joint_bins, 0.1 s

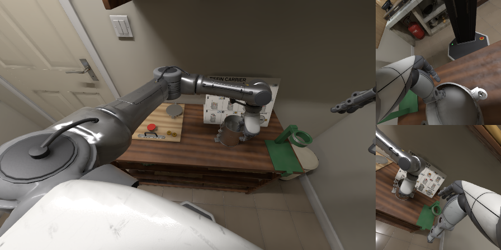R joints 58 82 -20 126 -93 89 -136, 463 -252 422, 0 0 -100, 97 25 0, 104, tips 9 -10 133, 25 112 135, 7 113 135, -11 113 131. L joints 76 24 -71 92 98 -81 -66, 563 -51 137, 22 15 -96, 80 54 27, 15, tips 15 -29 134, 16 -72 135, 7 -47 79, -11 -43 71. Torso joints 727. Base. Head 25 51. Camera 125 30 659, 57 27 -78, 43 -90 0

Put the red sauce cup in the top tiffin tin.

128 128 128 128 128 128 128 255 128 128 128 128 128 128 128 128 128 128 128 128 130 132 131 133 131 125 131 37 128 128 128 128 128 128 128 128 128 128 128 128 128 128 128 128 128 128
